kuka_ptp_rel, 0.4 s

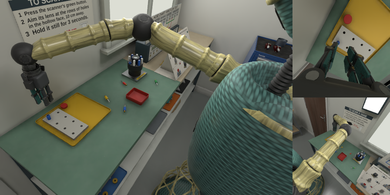R joints 105 0 68 61 115 80 130, 867 184 159, -1 -1 -100, -96 -28 2, 30. Torso joints 619. Camera 214 503 743, 30 -69 -66, -87 -48 10

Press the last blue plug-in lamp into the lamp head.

PTP_REL {A1 -3.71, A2 -2.90, A3 -1.89, A4 -3.42, A5 -0.96, A6 -3.21, A7 5.14}
